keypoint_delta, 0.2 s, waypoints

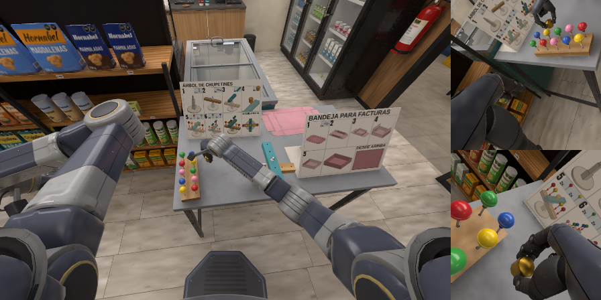R -81 640 451, 0 100 0, -45 0 89, 21, tips 14 27 124, 25 63 126, 6 64 125, -10 40 62, -21 40 56. L -437 499 226, 0 100 -1, -55 0 -83, 96, tips 15 12 123, 21 -106 124, 4 -106 125, -13 -107 122, -28 -104 102. Base. Head 0 52. Camera 1521, 0 79 61, 100 0 0

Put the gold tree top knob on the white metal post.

R500486500494500513507500487t502516496i498489497m500494498r500500498l501500499 L500500500t500500500 B500500500
